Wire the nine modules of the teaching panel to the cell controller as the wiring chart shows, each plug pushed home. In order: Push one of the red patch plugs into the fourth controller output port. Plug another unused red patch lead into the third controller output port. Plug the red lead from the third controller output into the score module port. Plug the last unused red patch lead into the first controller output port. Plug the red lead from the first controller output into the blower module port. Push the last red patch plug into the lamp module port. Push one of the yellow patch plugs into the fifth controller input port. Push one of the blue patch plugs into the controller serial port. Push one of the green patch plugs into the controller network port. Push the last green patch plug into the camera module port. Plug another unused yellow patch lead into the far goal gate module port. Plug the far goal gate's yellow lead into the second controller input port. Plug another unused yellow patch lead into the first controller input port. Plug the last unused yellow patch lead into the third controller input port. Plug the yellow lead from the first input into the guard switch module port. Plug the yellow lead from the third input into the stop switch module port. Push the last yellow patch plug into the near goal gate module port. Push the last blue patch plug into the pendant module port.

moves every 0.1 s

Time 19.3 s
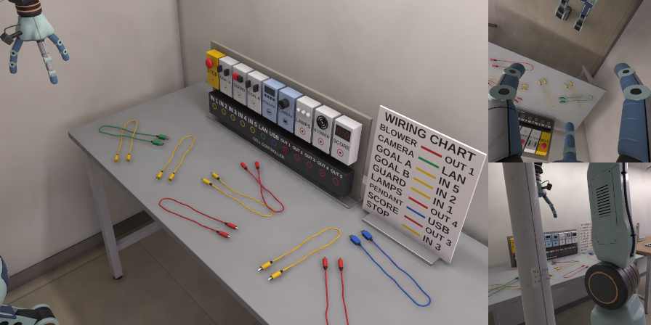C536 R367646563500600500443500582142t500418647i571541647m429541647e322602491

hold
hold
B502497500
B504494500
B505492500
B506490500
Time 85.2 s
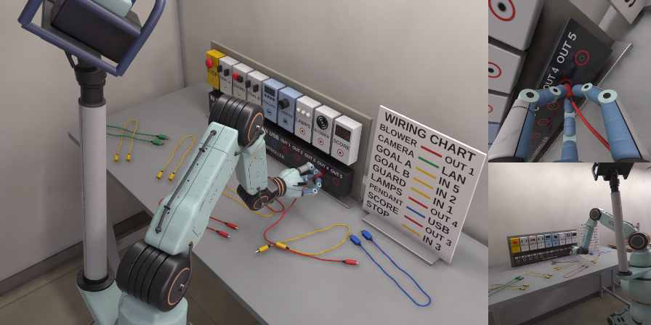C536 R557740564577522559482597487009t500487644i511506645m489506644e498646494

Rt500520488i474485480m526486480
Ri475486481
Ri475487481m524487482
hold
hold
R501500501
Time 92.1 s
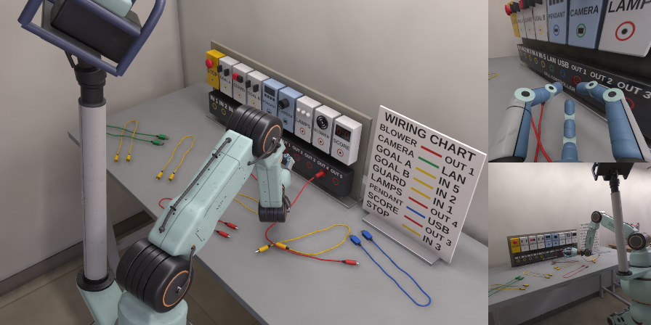C536 R528736580509505600590542490026t500479647i518511646m482510646e508652491

R490502507495489487500m501500500
R490501508495490487500
R491501508495490488500t500501499m501499499
R491500508495489488500t500501500i499499501m500499500
R490500508494489488500i501500500
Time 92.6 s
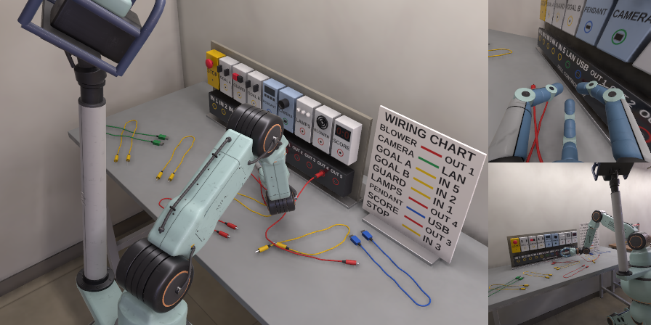C536 R522737584491514599598518506024t500480646i518510646m483510646e508650489

R490500508495490488500t500503499i496498498m505497498
R490501508495490487500t500501500i499500500m501500500
R491501508495489487500
R491501507495489487500t500499501i502501501
R491501508495490488500i500499500
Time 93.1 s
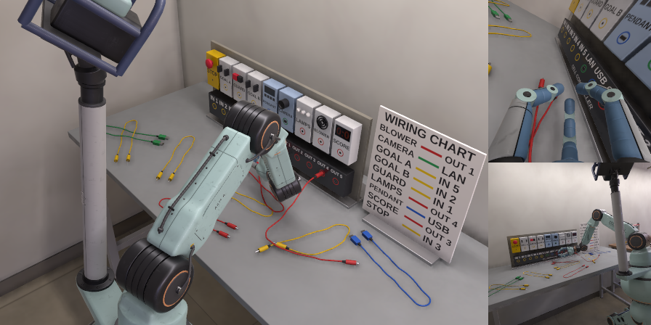C536 R516738589477527593597496525022t500481647i517510646m484509646e507648489

R490500509495490488500t500501500i500499500m500499500
R489500508494490487500t500501500i499499500m500499500
R489500508494490487500m500500501
R489501508495489487500m500501500
R490501508495489488500t500501500m501500500
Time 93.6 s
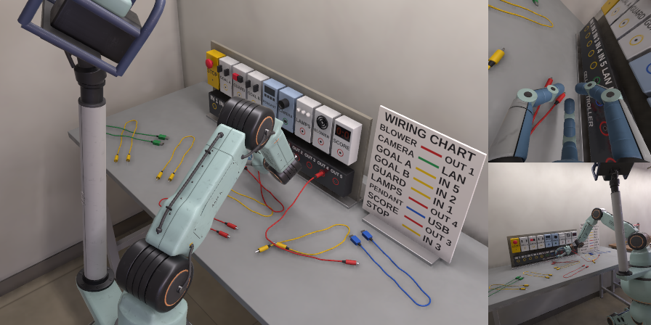C536 R510739593468543585586477545021t500482647i517509646m484509647e503646490

R490501508495490488500i499500500
R490501508495490487500
R489501509495489487500
R489504509495490488500t500501500
R491512509496493491500t500501500i499500500
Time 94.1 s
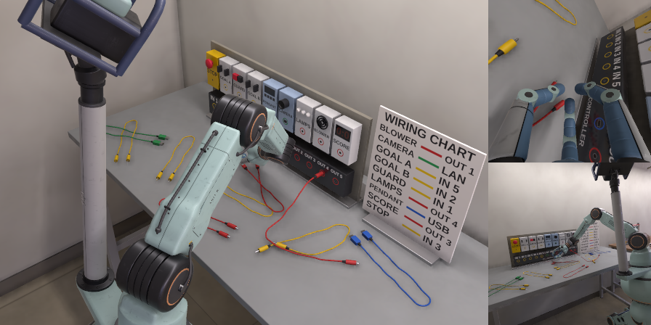C536 R504740597464558573569463563019t500483647i516509646m485509647e499646493

R492519508498496494500t500500499
R495520506499498497500t500499500
R497515504t500499500
R498508502
hold
